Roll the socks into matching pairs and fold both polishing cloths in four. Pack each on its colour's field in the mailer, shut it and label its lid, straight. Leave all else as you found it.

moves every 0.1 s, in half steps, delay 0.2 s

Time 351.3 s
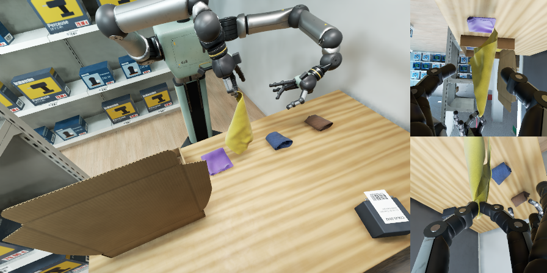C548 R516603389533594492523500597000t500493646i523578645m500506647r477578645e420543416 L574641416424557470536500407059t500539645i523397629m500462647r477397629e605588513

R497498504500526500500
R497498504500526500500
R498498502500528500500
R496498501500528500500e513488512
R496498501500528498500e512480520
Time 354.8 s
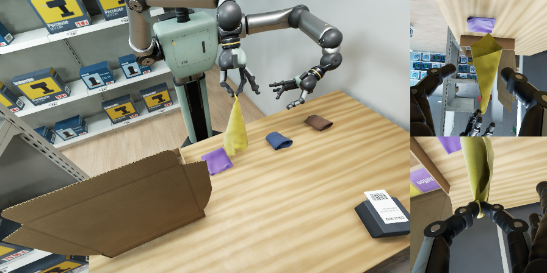C548 R515603388504594466599500511000t500493645i523578645m500506648r477578645e440530436 L574641416424557470536500407059t500539645i523397629m500462647r477397629e605588513

hold
hold
hold
hold
hold
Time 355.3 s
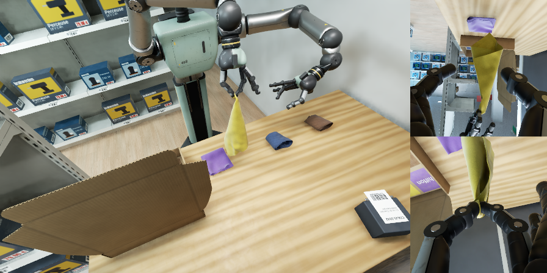C548 R515603388504594466599500511000t500493645i523578645m500506648r477578645e440530436 L574641416424557470536500407059t500539645i523397629m500462647r477397629e605588513

hold
hold
L487502504498494502500m500501500
L479502509495486505500t500499500m500502500
L476502511495482505500t500496500i500501501m500505500r500501501
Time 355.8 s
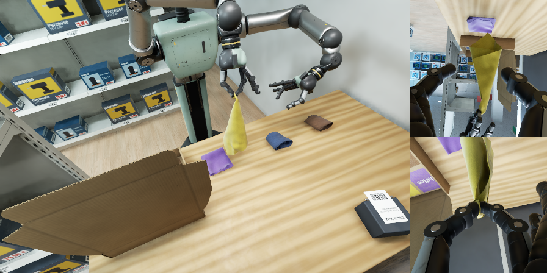C548 R515603388504594466599500511000t500493645i523578645m500506648r477578645e440530436 L573641416424557470537500407059t500539645i523397629m500462647r477397629e605588513

L474502511493482505500t500499500i500501500m500501500r500501500
L470504510493480507500t500498500m500503500
L468506510493478509500t500494499i500502501m500509498r500502501
L468506510493478509500t500499500i500498498m500501500r500498498
L466506510491478509500t500495500i500497497m500506499r500497497
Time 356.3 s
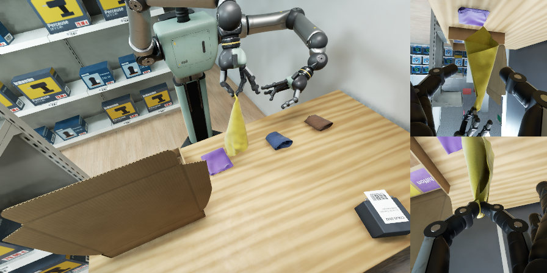C548 R515603389504594466599500511000t500493645i523578645m500506648r477578645e440530436 L566643418428550452554498416052t500537645i523402633m500467646r477402633e606596531

L464506509491476509500t500500501i500498498m500498501r500498498
L464506509491476509500t500499500i500495496m500500501r500495496
L462506509491476509500t500499500
L461506509491474509500t500498500m500501500
L459506507491474509500t500498500m500504499
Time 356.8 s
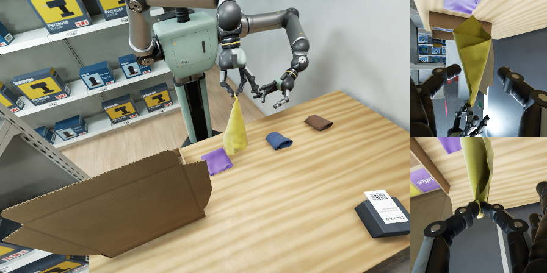C548 R515603389504594466599500511000t500493645i523578645m500506648r477578645e440530436 L557645420437540434571497430047t500534645i523401632m500469647r477401632e604598545

L457508504491472509500t500494499i500501500m500510498r500501500
L458508501491472511500t500498500i500499499m500502500r500499499
L460508499489474511500t500497500m500503500
L458508499489472507500t500494499i500499499m500507499r500499499
L456508500489472505500t500498500i500496497m500500501r500496497
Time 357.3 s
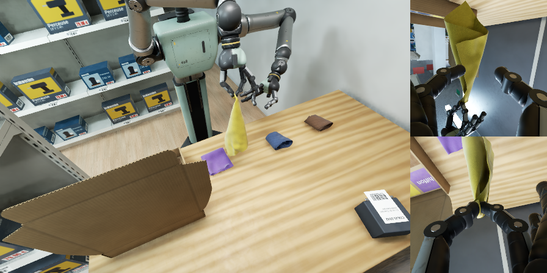C548 R515603389504594466599500511000t500493645i523578645m500506648r477578645e440530436 L548647420451529418586499448038t500530645i523401633m500474646r477401633e603599549

L456508500488472502500t500498500i500497497m500503500r500497497
L456508498488472500500m500497501
L458506497490472501500t500499500
L458506495490472501500m500499500
L461506493488472500500m500502499
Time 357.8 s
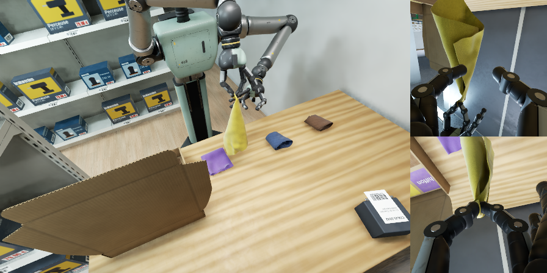C548 R515603389504594466599500511000t500493645i523578645m500506648r477578645e440530436 L537649419473519405596498472033t500527644i523398630m500477646r477398630e604606541

L461506493488474500500t500497499i500502502m500508498r500502502
L460504495490474501500t500498500i500499500m500501500r500499500
L460502495490474501500i500500501m500501500r500500501
L463502493488476500500t500495500i500503502m500505499r500503502e421626441
L463504493488476500500t500499501i500500499m500500501r500500499e406626464
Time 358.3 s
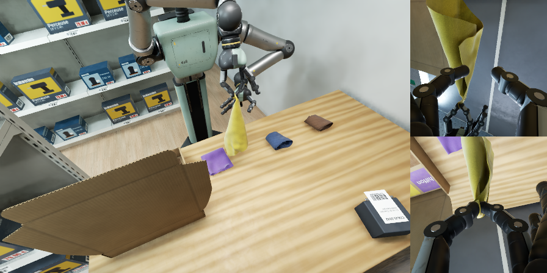C548 R515603388504594466599500511000t500493645i523578645m500506648r477578645e440530436 L528651417496511401600498496028t500525644i523397629m500480646r477397629e599630518

L465502493490476501500i500499499r500499499e398622495
L467500492492478501500t500497499i500499500m500504499r500499500e391612516
L471500492492480501500t500499500i500498499m500499500r500498499e398590521
L474502495492484501500t500498499i500499500m500503499r500499500e411568519
L484500496494490499500t500495499i500502502m500507498r500502502e446538513
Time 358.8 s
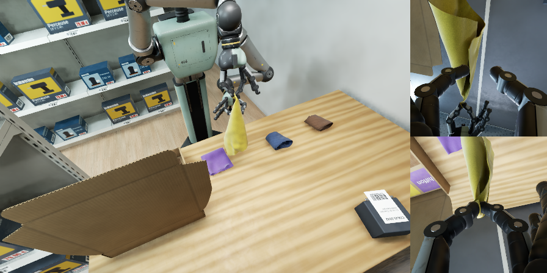C548 R515603389504594466599500511000t500493645i523578645m500506648r477578645e440530436 L519652415517503401599500517023t500523644i523398630m500482646r477398630e574662512

Lt500491498i500506505m500513496r500506505e481512504
Lt500501501i500500499m500497501r500500499
L498500502500500500500t500502501i500498498r500498498
hold
hold
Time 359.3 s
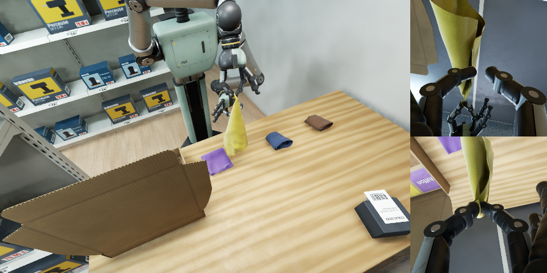C548 R515603388504594466599500511000t500493645i523578645m500506648r477578645e440530436 L517652414523500403597500523017t500519644i523400631m500485645r477400631e562672515

L498498502
hold
hold
L497498496
L498500488500502500500e502498502
L496502481500504500500e505496505
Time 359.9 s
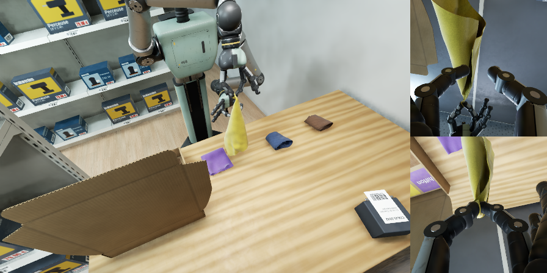C548 R515603388504594466599500511000t500493645i523578645m500506648r477578645e440530436 L517652414523500403597500523022t500521645i523397629m500481646r477397629e562672515

L497502477500506500500e506496501
L497500475500506500500e508496497
L499500476500506500500e508494497
L501498474500506500500t500498499i500501501m500504499r500501501
L505498474t500500501m500500501
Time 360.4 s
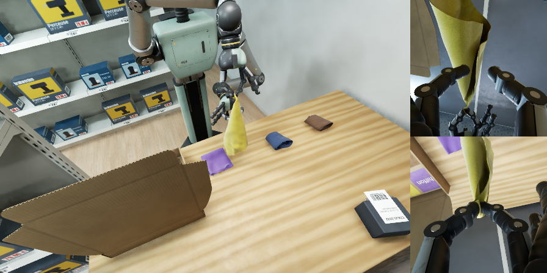C548 R515603388504594466599500511000t500493645i523578645m500506648r477578645e440530436 L517653408519500402598500519022t500521645i523397629m500481646r477397629e562671515

L507498475t500498499m500503499
L505498476500502500500t500500501m500499501
L505498478
L507498481i500499499r500499499
L507498481
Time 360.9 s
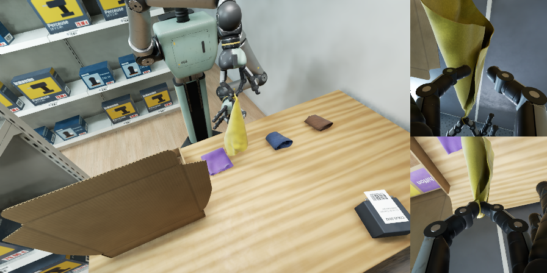C548 R515603388504594466599500511000t500493645i523578645m500506648r477578645e440530436 L519653400516500401599501516021t500520645i523398630m500482647r477398630e566668512

L504498484
L501498492
hold
hold
hold
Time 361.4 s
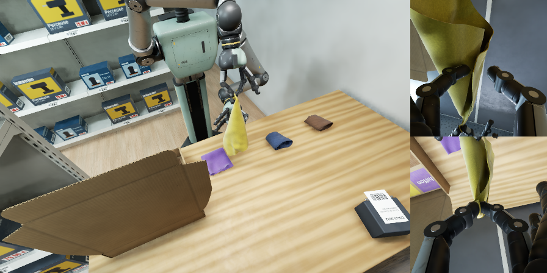C548 R515603388504594466599500511000t500493645i523578645m500506648r477578645e440530436 L520653396516500401599501516021t500520645i523397629m500481647r477397629e567667510

hold
hold
hold
hold
hold
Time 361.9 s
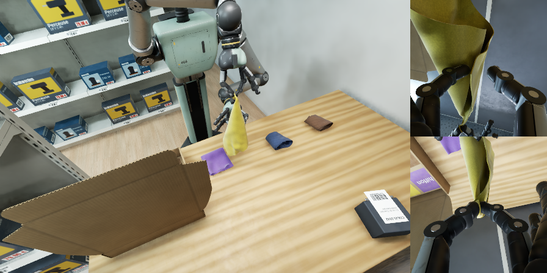C548 R515603388504594466599500511000t500493645i523578645m500506648r477578645e440530436 L520653397516500401599501516021t500520645i523397629m500481647r477397629e567667510

hold
hold
hold
hold
L496498501t500499500m500501500
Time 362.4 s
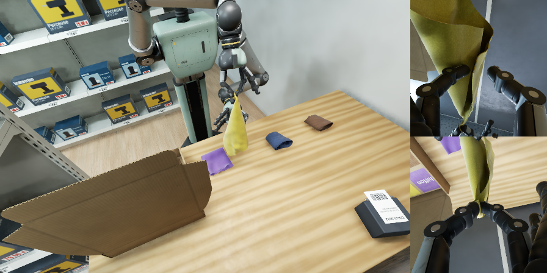C548 R515603388504594466599500511000t500493645i523578645m500506648r477578645e440530436 L520653397516500401599501516021t500520645i523397629m500481647r477397629e567667510

L494498501t500497499i500501501m500504499r500501501
L494496501t500493498i500504503m500510497r500504503
L494496501t500497500i500500501m500503500r500500501
Lt500496500m500503500
L496498501t500499500i500499499m500501500r500499499
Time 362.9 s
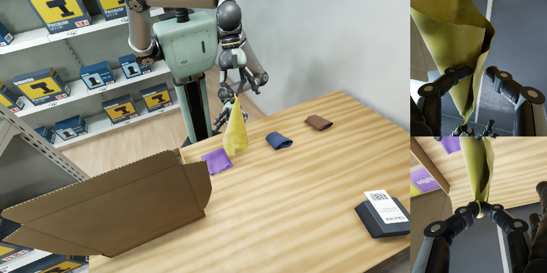C548 R515603388504594466599500511000t500493645i523578645m500506648r477578645e440530436 L519653397516500401599500516013t500517644i523399631m500487645r477399631e566668510

Lt500495498i500503503m500508497r500503503
Lt500498500i500499499m500502500r500499499
Lt500501501m500499501
Lt500498500i500499500m500502500r500499500
Lt500501501i500499499m500499501r500499499
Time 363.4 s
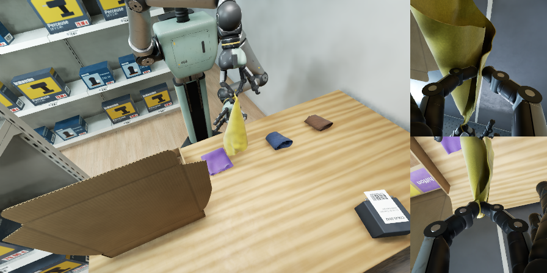C548 R515603388504594466599500511000t500493645i523578645m500506648r477578645e440530436 L519653396516500401599501516005t500513644i523399631m500491645r477399631e566668509

hold
Lt500496499i500501501m500504499r500501501
Lt500499500i500499500m500500501r500499500
Lt500498500m500502500
Lt500495498i500503502m500507497r500503502
Lt500498500i500501500m500501500r500501500
Lt500496501m500503501
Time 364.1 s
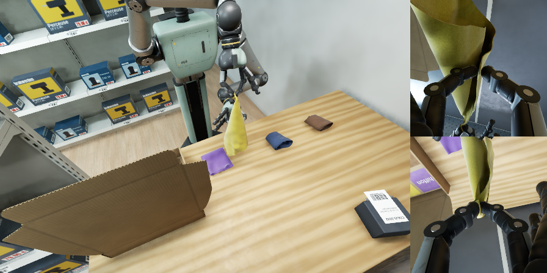C548 R515603388504594466599500511000t500493645i523578645m500506648r477578645e440530436 L519653396516500401599501516003t500512645i523398630m500491646r477398630e566668509

Lt500497501
Lt500496500m500504500
Lt500494500m500506500
Lt500493499m500507499
Lt500493499
Lt500493497m500510496
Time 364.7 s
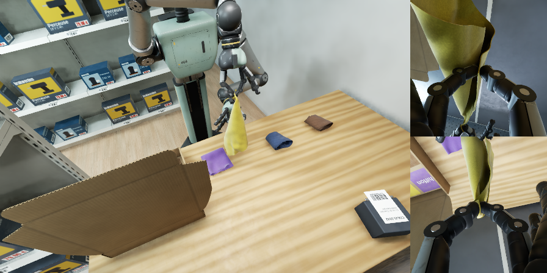C548 R515603388504594466599500511000t500493645i523578645m500506648r477578645e440530436 L519653396516500401599501516000t500510646i523402633m500493648r477402633e566668509

Lt500488495i500498499m500517492r500498499
Lt500485493i500502502m500522489r500502502
Li500505504r500505504
Li500507505r500507505
L498496502500502498500i500506505r500506505
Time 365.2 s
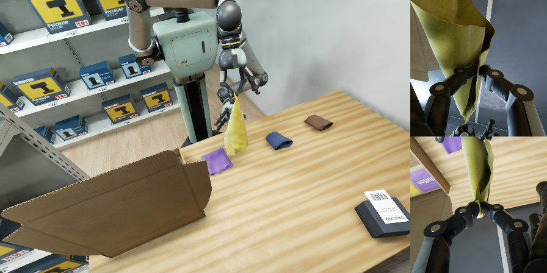C548 R515603388504594466599500511000t500493645i523578645m500506648r477578645e440530436 L519653396516500401599501516000t500509647i523403634m500494648r477403634e566668509

R494498501 L499492504504510499500i500505503r500505503
R492500499502498500500 L501490508506516501500i500505503r500505503
R490500501 L505490511508520501500i500505503r500505503
R490500501502498500500 L505490511510522501500i500506503r500506503
R490500501 L505490511510522499500i500505503r500505503
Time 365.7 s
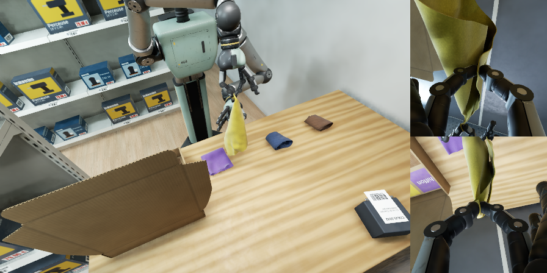C548 R514603388504594467599500512000t500493645i523578645m500506648r477578645e439530435 L520652398506504400600500506000t500509647i523412640m500494648r477412640e575661512

R490502503502498500500 L505490511510520499500i500504502r500504502
R490500503502496500500 L505488511512522500500i500504502r500504502
R490500503502496500500 L505488511512524500500
R490500501502498500500 L506488513512524498500i500503501r500503501
R488500500502498500500 L507488511512524498500i500503501r500503501
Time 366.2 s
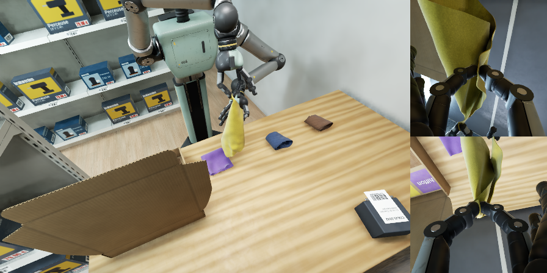C548 R512604388504595469599500515000t500493645i523578645m500506648r477578645e437530434 L521649400486514402599500486000t500509647i523419644m500494648r477419644e593642518

R488500502502498500500 L507486511512524498500
R487502504502496500500 L507486509515524496500i500502501r500502501
R487502504502496500500 L509486509515524494500
R487502504502498500500 L511488509515524494500
R487502504502498500500 L511488509515524494500
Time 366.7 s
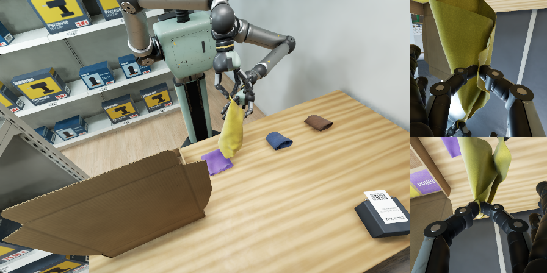C548 R510604389505596471598501518000t500493645i523578645m500506648r477578645e434530433 L524646403467527409594500466000t500508647i523422645m500494648r477422645e602623523

R487502504502496500500 L511486508515526494500
R489502505504496501500 L511484506515526492500
R489502505 L513484506517524490500
R489502505502498500500 L515482508518524488500e506466483
R489502507502496500500 L513482508516524488500
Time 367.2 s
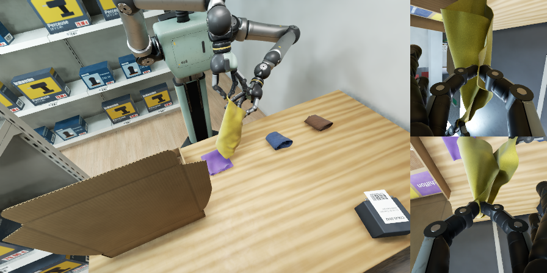C548 R508605390505596474598501520000t500493645i523578645m500506648r477578645e432530432 L527644405452540422585500447000t500508646i523423645m500494648r477423645e604614524

R489502509502496500500 L513482508516524488500
R491502509502498500500 L513482506516524486500
R491504509504498501500 L515480506516526484500
R491504509504496501500 L516480504516526484500
R489504509502496500500 L514482502514524484500
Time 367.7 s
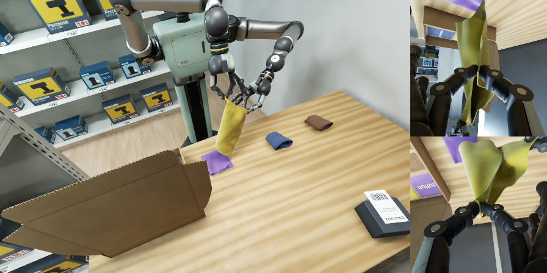C548 R506607391505597476597501523000t500493645i523578645m500506648r477578645e429530431 L532639407441558444569500428000t500508646i523423645m500495648r477423645e605605516

R489504511502496500500 L514482502514524482500
R491502511 L514480502515524480500
R491502509504498501500 L512480500513526479500
R491504509504496501500 L511480495511526481500
R493504509e498498500 L509482493511524481500e478446439
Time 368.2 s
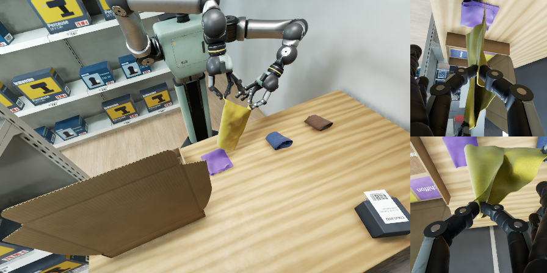C548 R504608394505598479597500526000t500493645i523578645m500506648r477578645e427530430 L537635408442574466550500413000t500508646i523423645m500495648r477423645e603597501

R495504509502498500500e500498502 L509482491509524481500e475434444
R494504513504498501500 L509482491507526479500e469434444
R494504513504498501500 L509480489507526479500e461430442
R494504511502498500500 L508478485507524479500e455426444
R492506513502498500500 L506480483505524476500e449426445
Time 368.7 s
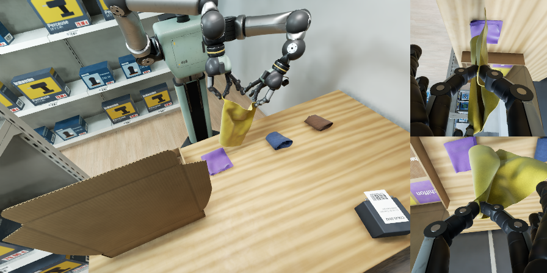C548 R503609396505598481596500528000t500493645i523578645m500506648r477578645e426530430 L540631406449584484530500405000t500508646i523423645m500495648r477423645e597585489

R492506515504498501500 L504480482503526476500e440422448
R492506515504498501500 L500480482503526476500e434422453
R492504515504498501500 L500478482503524476500e429428456
R494504517 L498478482501526478500e427436458
R494506517504500503500 L498482482499526478500e428446462
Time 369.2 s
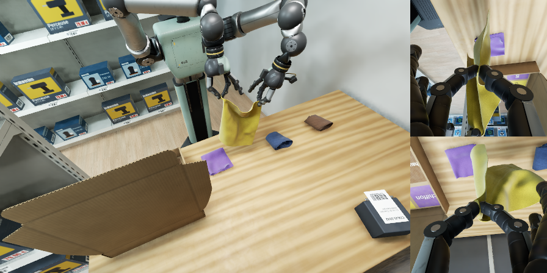C548 R502611400505599485595500530000t500493645i523578645m500506648r477578645e425530429 L543625400467595499504500400000t500508646i523423645m500495648r477423645e580560475

R494506517504498503500 L495482479499526480500e427450468
R494506517 L492482481498524482500e429454473
R494508517502500500500 L492486483496524483500e436464480
R493508519504498501500 L490490485496524485500e442470482
R495506522504498501500 L490492485497524490500e446476485
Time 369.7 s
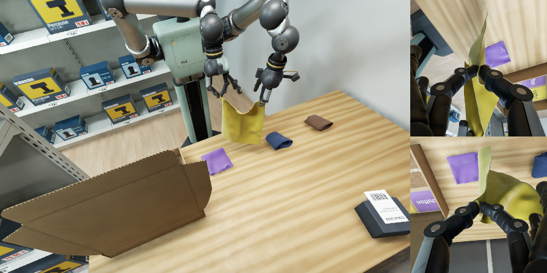C548 R501614404504599487595501531000t500493645i523578645m500506648r477578645e424531428 L543621395485599503480500402000t500508646i523423645m500495648r477423645e562547468

R497506522 L488496484497524492500e451482486
R497508522504498501500 L488498486497524494500
R495506522 L485498488497524496500
R495506524504500503500 L485498490497524496500
R495506524 L485498492499522496500
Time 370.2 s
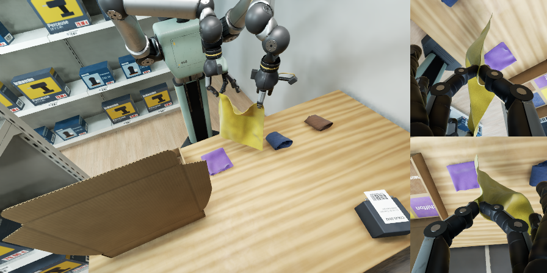C548 R500616409503599490595500532000t500493645i523578645m500506648r477578645e423531427 L540620390493600503458500409000t500508646i523423645m500495648r477423645e551542465

R497506524502498500500 L483500494498522498500
R495508524504498501500 L479502493498522498500
R495508524 L478502495498522498500
R497506524502498500500 L478502497496522497500
R497506524502498500500 L480502497496522497500
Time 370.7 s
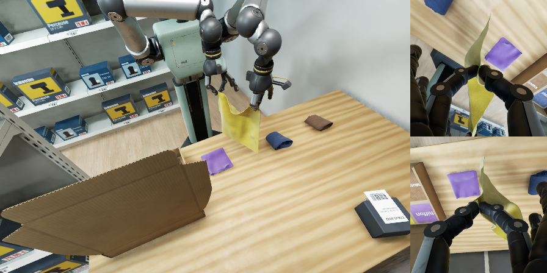C548 R499618415502600493594500533000t500493645i523578645m500506648r477578645e423532426 L536621388496600503442500419000t500508646i523423645m500495648r477423645e546541464

R499508526504498501500 L478502499498520498500
R499508526 L476502499498520498500
R499506524504498503500 L476502499498522498500
R499506524 L476504501498520500500
R499506522502500500500 L479504505498518500500
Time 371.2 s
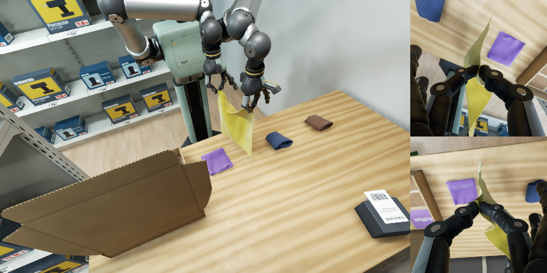C548 R499620421501600496594500535000t500493645i523578645m500506648r477578645e423533425 L529622386499600501425500434000t500508646i523423645m500495648r477423645e541540463

R500504514 L487502504
R499500506
hold
hold
L499498504
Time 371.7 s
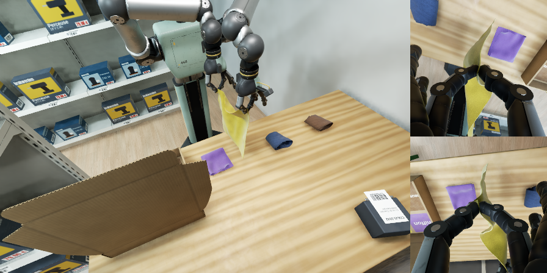C548 R499621424501600497594500535000t500493645i523578645m500506648r477578645e424534425 L526622386499600500420500440000t500508646i523423645m500495648r477423645e541540463

hold
R499498504
R501498504
hold
hold
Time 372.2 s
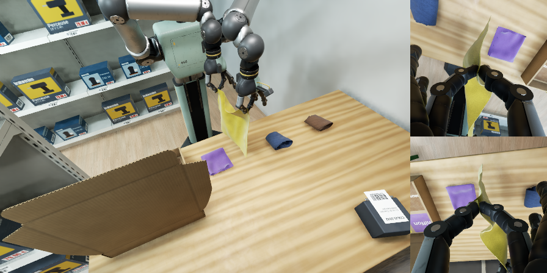C548 R499621424501600497594500535000t500493645i523578645m500506648r477578645e424534425 L526622386499600500420500440000t500508646i523423645m500495648r477423645e541540463

hold
R498504512 L490502503500508500500
R499508520502498500500 L479504505500516498500
R499508524e508500501 L475504509500520498500
R497506524502500500500 L475504509498520500500
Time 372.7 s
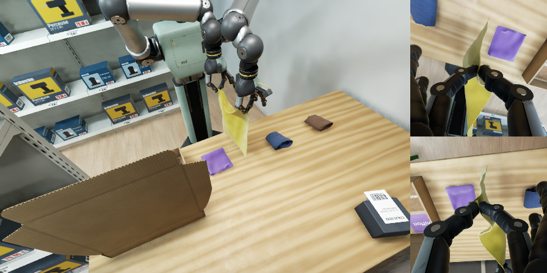C548 R500622426501600497594500535000t500493645i523578645m500506648r477578645e424534425 L525623387500600501417500445000t500508646i523423645m500495648r477423645e540540463

R497508524504500503500 L477504509498518500500
R499508524 L479504509500516500500
R499508522502498500500 L475506509500518500500
R500506518502498500500 L477506509500516500500
R498502512 L485502506
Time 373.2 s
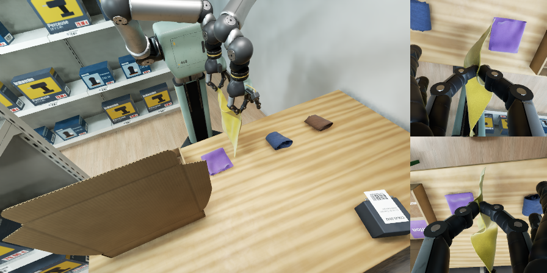C548 R499624432500600499593500536000t500493645i523578645m500506648r477578645e425534425 L519624388500600500409500458000t500508646i523423645m500495648r477423645e539539463

hold
L499498504
hold
hold
hold
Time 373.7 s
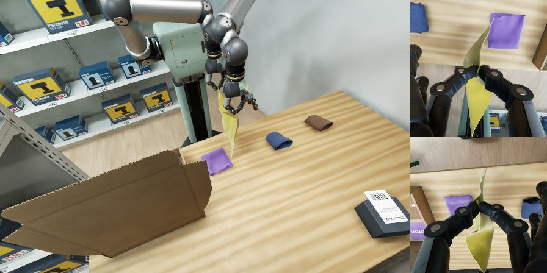C548 R499625433500600500593500536000t500493645i523578645m500506648r477578645e426535424 L516625389500600500407500463000t500508646i523423645m500495648r477423645e538538464

hold
hold
L500498502500502500500
hold
hold
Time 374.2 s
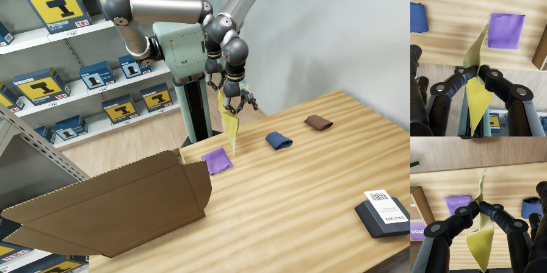C548 R499625433500600500593500536000t500493645i523578645m500506648r477578645e426535424 L516625389500600500407500463000t500508646i523423645m500495648r477423645e538538464

hold
R499500504 L500498498
L501498494
R497500506 L503500490
L504500486498500500500
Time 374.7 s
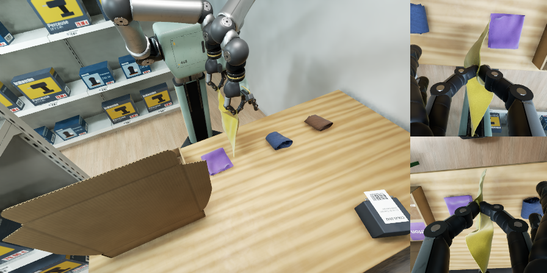C548 R499625434500600500593500536000t500493645i523578645m500506648r477578645e426535424 L517625388500600500407500464000t500508646i523423645m500495648r477423645e538539463

R499498504 L504500484
R499498504 L506498485
R497498506 L506498487
L506498487
L503498490
